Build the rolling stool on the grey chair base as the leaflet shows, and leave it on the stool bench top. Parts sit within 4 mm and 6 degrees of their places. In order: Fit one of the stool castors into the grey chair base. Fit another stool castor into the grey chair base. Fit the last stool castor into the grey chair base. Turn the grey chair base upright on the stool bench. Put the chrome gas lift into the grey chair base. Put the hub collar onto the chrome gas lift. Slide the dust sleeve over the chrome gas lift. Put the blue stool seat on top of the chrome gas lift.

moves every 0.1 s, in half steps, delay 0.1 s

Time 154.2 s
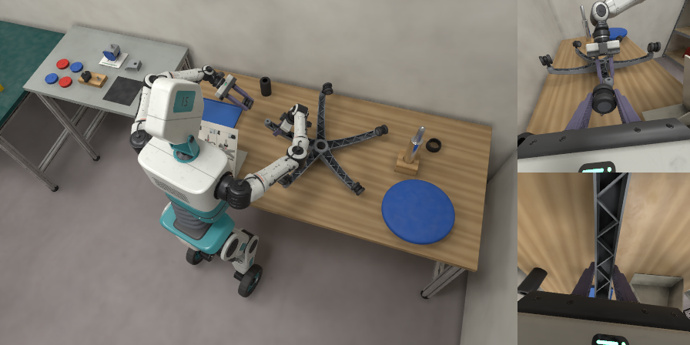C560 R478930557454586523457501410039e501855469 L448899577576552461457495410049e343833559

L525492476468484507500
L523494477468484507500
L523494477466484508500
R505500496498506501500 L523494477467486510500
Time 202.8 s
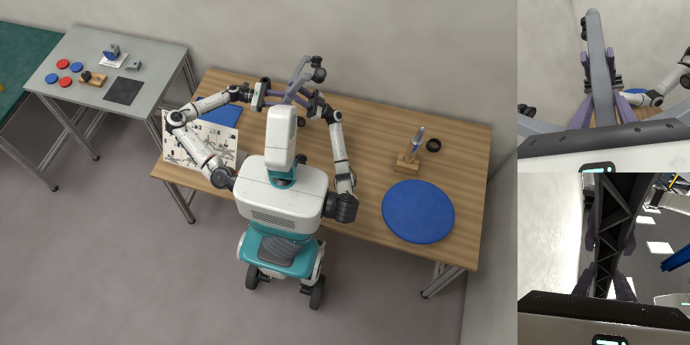C560 R497822535428431509483504401039e554897459 L500847536598509483483503402045e379824498

R481496495503500504500 L470496503505498505500e481508485
R489498494501500504500 L478496502
R493498497501500504500 L484496503502498502500
L489494504
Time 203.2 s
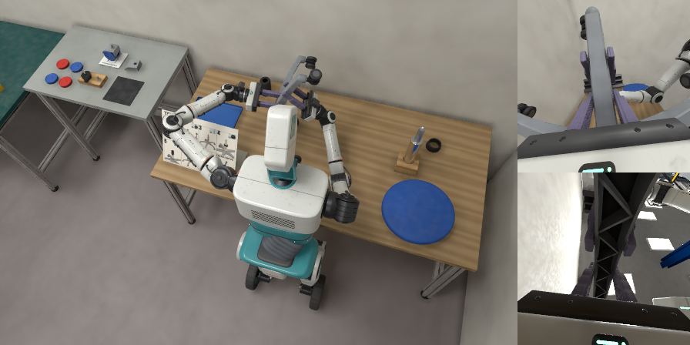C560 R492823535431428508484504401039e548897459 L495848536598514484483504402045e376826495

hold
hold
Re514498500
Re529496501 L494492503
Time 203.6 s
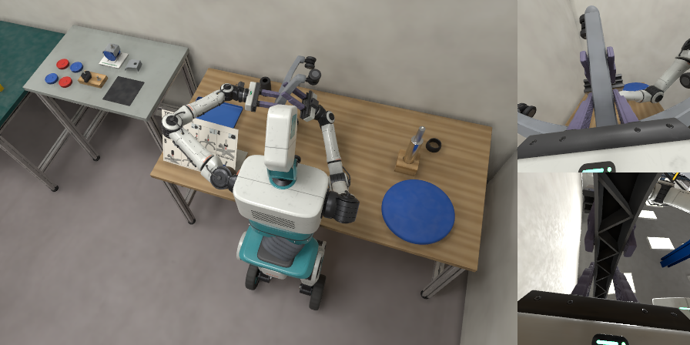C560 R492823535432427508484505401039e547897459 L495848537598514484483504402045e375826494

Re539494504
Re543490503
Re541486503
hold
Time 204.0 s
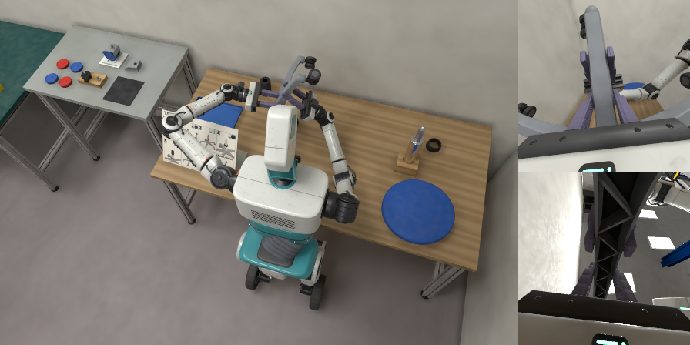C560 R492823535432427508483504401039e555895460 L495848537598514484483504402045e375826494

R506496497500500500500 L492492503502498500500
R506496497500500502500 L490492504502498502500
R506494497501500506500e482506499 L489494504503498504500
R506496497501500506500 L489494504503498506500e495502495
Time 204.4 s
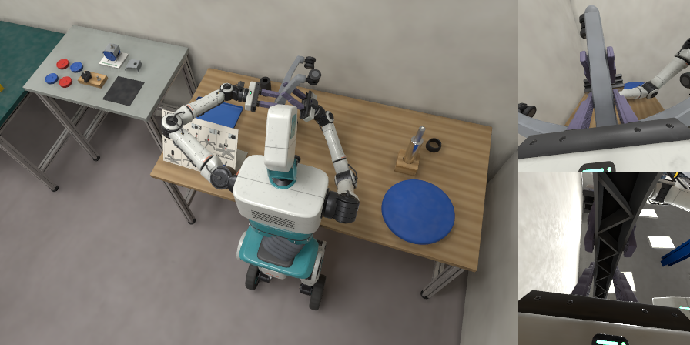C560 R492823535433426508484504401039e554896460 L494848537597517484483504401045e375825494

R504496497501500508500 L487494504503498508500
R504498497504498510500 L485496505505498507500
R503498495504498510500 L485494505506498509500e493502493
R503500495502500510500 L485496505504498510500
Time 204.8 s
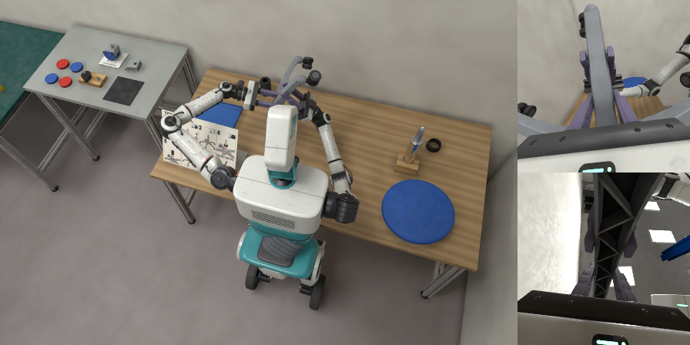C560 R491824535438422506484505401039e550896460 L493849537596523485484505401045e374825493

R506502497502500510500 L483498505503498508500
R506504497502498510500 L483500507505498507500
R506506497502498510500 L483500507506498509500
R507510495504500510500 L483502507504498511500
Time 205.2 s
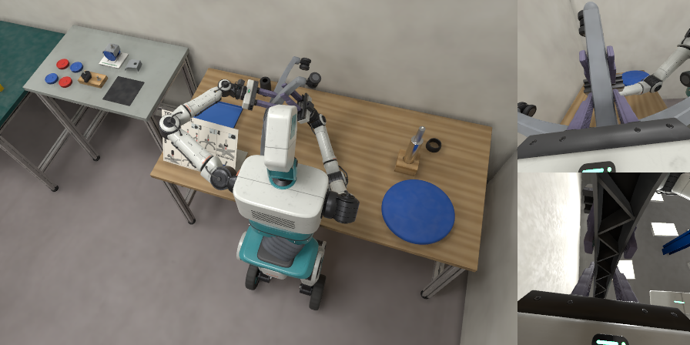C560 R491825535444417504484505401040e545896460 L491850538594530486484505401045e374824492

R508512497502500510500 L483504507504498510500e495502495
R508516499502498510500 L483506507503498508500
R506522499501498508500 L481510507504498510500
R504528501501500506500 L481516507504498510500
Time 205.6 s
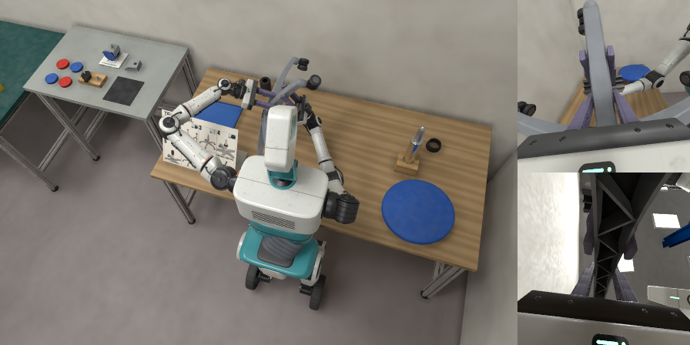C560 R491826535452412501485507401040e540896461 L489851538592536487484506401045e374824492

R504534501498500502500 L481522509504498510500
R503540504498500500500e512502498 L479526510502498510500
R503542504 L479528510
R505548503499500496500 L481528509500498510500
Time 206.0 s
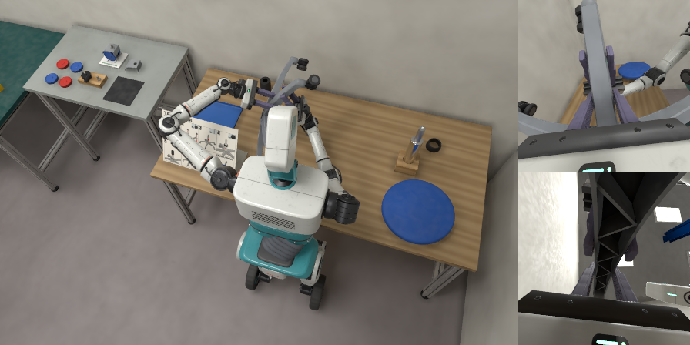C560 R491827534456410499484508402039e537894462 L488852538592538488484508402045e374823492

R503538504
hold
hold
R501528504 L494514503501500504500
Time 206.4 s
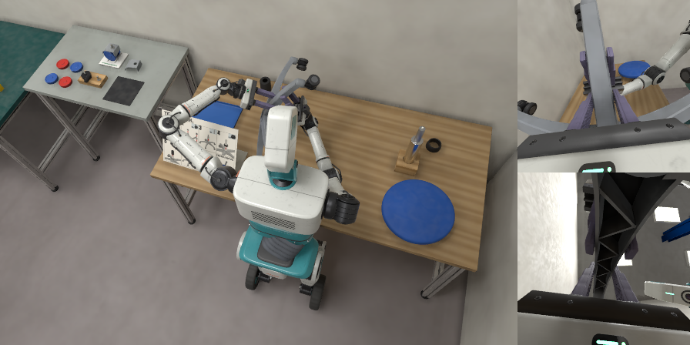C560 R491828534457410498485509402039e538893463 L488852538591539489484508402045e373823491

L500504498500500500500
L502502498
hold
hold
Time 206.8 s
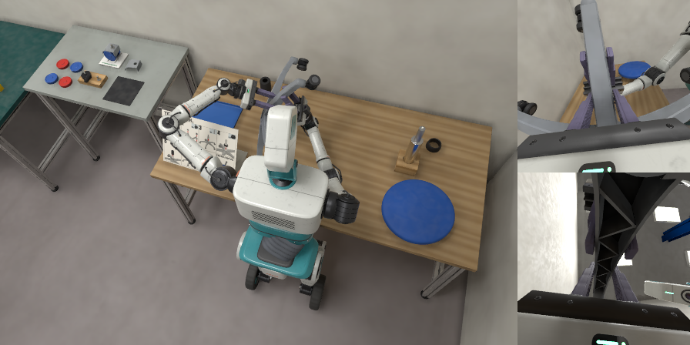C560 R492828534457410498485509402039e538893462 L488852538592539489484508402045e373823491

L498500498
R497534505495500495532
hold
hold
hold
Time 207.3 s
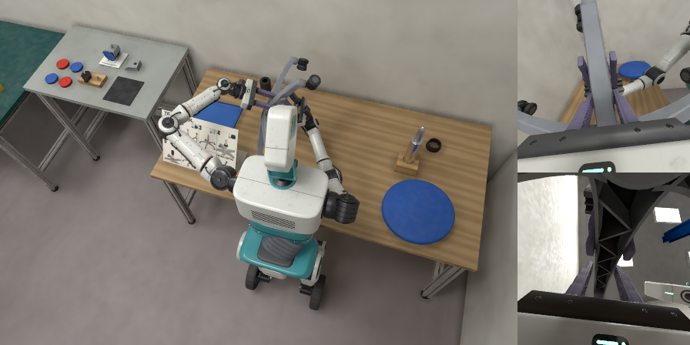C560 R492831535456410500485508402062e538894462 L488852538591539489485508401045e373823491

hold
hold
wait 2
R500502500
hold
